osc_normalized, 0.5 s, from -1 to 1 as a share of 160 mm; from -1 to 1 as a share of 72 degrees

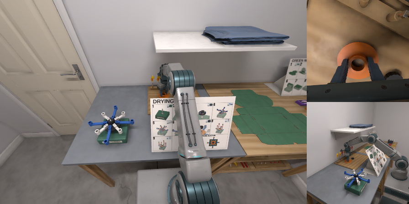R 708 24 28, 0 0 -100, 49 -87 0, 41. Base. Camera 6 146 616, 72 -4 -69, -5 -100 0

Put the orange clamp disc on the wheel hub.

[-0.004, 0.001, 0.139, 0.000, -0.006, 0.000, 0.44, 0.000, 0.000, 0.000]
